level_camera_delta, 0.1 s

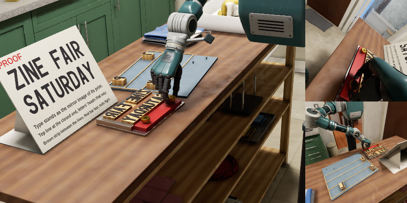R 27 624 1400, 0 100 0, -54 0 -84, 17, tips 15 24 124, 15 69 125, 6 44 70, -10 40 62, -22 40 56. Base. Camera 664, -2 41 91, 100 5 0

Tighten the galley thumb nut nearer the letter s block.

R500499501500479500500t500500500i500500500m500500503r500501502l500500502 B500500500
